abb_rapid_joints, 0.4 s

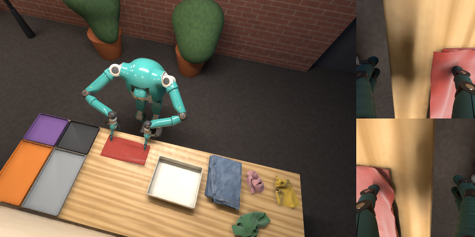R joints 67 54 -65 111 -129 79 73, 489 -162 792, 32 0 -95, -95 0 -32, 126, tips 0 -76 145, 12 75 146, -12 74 146. L joints 66 51 -61 108 -130 81 69, 503 157 792, 32 0 -95, 95 -1 32, 126, tips 0 76 145, 12 -74 146, -12 -74 146. Torso joints 455. Base. Camera 1114 493 2483, -48 -6 -87, -22 97 5
T_ROB_R: MoveAbsJ [67.3,53.7,-65.1,111.0,-129.3,78.9,72.8], vmax, fine, tool0;
T_ROB_R: g_MoveTo 126.1;
T_ROB_R: Set_thumb [0.0,-75.8,144.9];
T_ROB_R: Set_index [11.5,74.5,146.1];
T_ROB_R: Set_middle [-11.5,74.4,146.1];
T_ROB_L: MoveAbsJ [65.5,50.8,-61.1,107.6,-130.2,80.9,68.6], vmax, fine, tool0;
T_ROB_L: g_MoveTo 126.1;
T_ROB_L: Set_thumb [0.0,75.6,145.3];
T_ROB_L: Set_index [11.5,-73.9,146.4];
T_ROB_L: Set_middle [-11.5,-74.2,146.4];
Set_torso [455.3];
Set_base [0.0,0.0,0.0];

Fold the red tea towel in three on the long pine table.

T_ROB_R: MoveAbsJ [66.6,54.2,-65.3,113.0,-129.8,79.6,74.1], vmax, fine, tool0;
T_ROB_R: g_MoveTo 119.0;
T_ROB_R: Set_thumb [0.0,-71.9,147.1];
T_ROB_R: Set_index [11.5,74.4,146.2];
T_ROB_R: Set_middle [-11.5,74.3,146.1];
T_ROB_L: MoveAbsJ [64.7,51.3,-61.2,109.6,-130.4,81.7,69.8], vmax, fine, tool0;
T_ROB_L: g_MoveTo 118.0;
T_ROB_L: Set_thumb [0.0,72.0,146.8];
T_ROB_L: Set_index [11.5,-74.0,146.4];
T_ROB_L: Set_middle [-11.5,-74.3,146.4];
Set_base [0.2,0.0,0.0];
